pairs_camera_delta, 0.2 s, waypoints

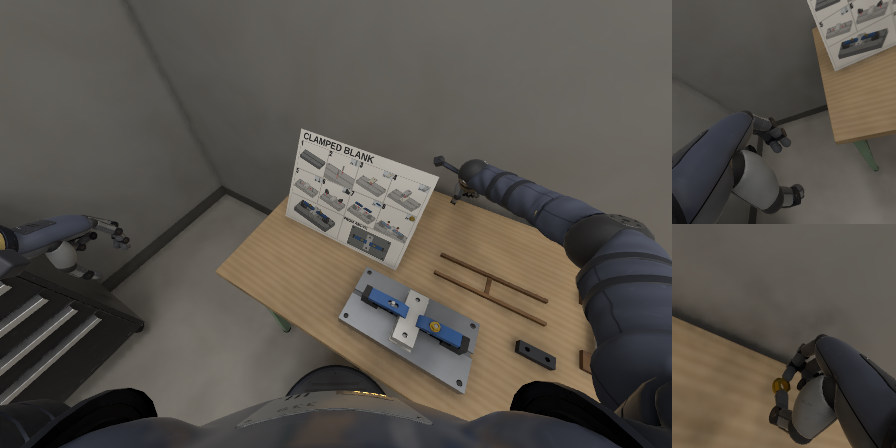R 418 -85 838, 0 59 80, 68 -59 44, 5, tips 18 32 107, 18 60 108, 7 44 65, -10 42 57, -22 41 52. L -434 65 459, 0 59 81, -16 79 -58, 49, tips 15 -15 124, 24 -78 125, 6 -79 125, -10 -40 66, -21 -39 60. Base. Camera 680, 0 -59 -80

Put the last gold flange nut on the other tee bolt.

R: position x=+0 y=+0 z=+0 grip=-5 thumb thumb_x=+0 thumb_y=+3 thumb_z=-1 index index_x=+1 index_y=-5 index_z=-2 middle middle_x=+0 middle_y=+0 middle_z=+1 ring ring_x=+0 ring_y=+0 ring_z=+0 little little_x=+1 little_y=-1 little_z=+0 | L: position x=+0 y=+0 z=+0 rotation rx=+0.0 ry=+0.1 rz=+0.1 grip=+1 thumb thumb_x=+0 thumb_y=-1 thumb_z=+0 index index_x=+0 index_y=+0 index_z=+0 middle middle_x=+0 middle_y=+0 middle_z=+0 ring ring_x=+0 ring_y=+0 ring_z=-1 little little_x=+0 little_y=+0 little_z=+0 | base forward=+0 left=+0 turn_left=-0.3
